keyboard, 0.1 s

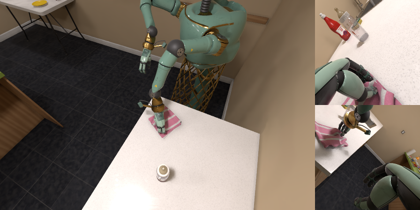R -67 581 662, 0 100 0, -51 0 -86, 36, tips 13 15 104, 18 64 105, 3 64 105. L 7 700 336, -3 100 0, -37 -1 93, 13, tips 14 -28 104, 18 -53 105, 3 -54 105. Camera 714, 0 82 57, 100 0 0

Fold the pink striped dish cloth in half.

L> s1 z17 thumb 0 3 -1 index 0 -2 0
